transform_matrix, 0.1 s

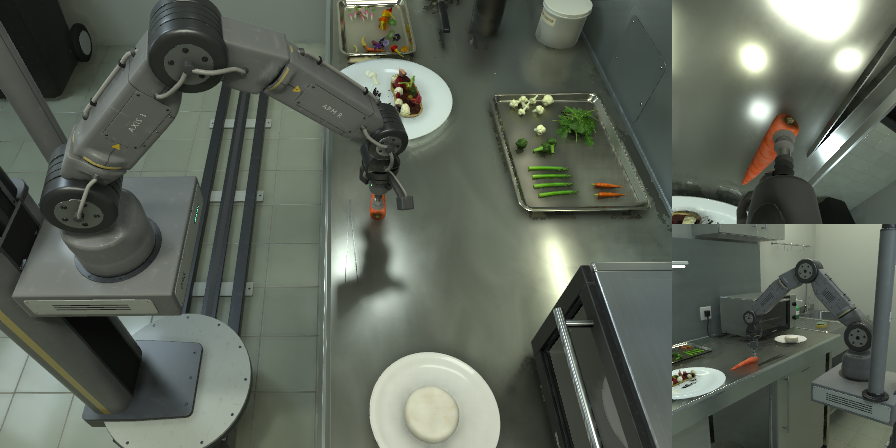R 557 91 929, 0 0 -100, -78 -63 -1, 0. Base. Camera 481 -581 1745, -1 61 -79, 100 0 -1
matrix: 0.630 -0.776 0.003 0.557 -0.776 -0.630 0.004 0.091 -0.001 -0.005 -1.000 0.929; gripper: 0.000
base: 0.000 0.000 0.000

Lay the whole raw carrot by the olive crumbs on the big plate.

matrix: 0.630 -0.776 0.000 0.556 -0.776 -0.630 0.003 0.091 -0.003 -0.002 -1.000 0.926
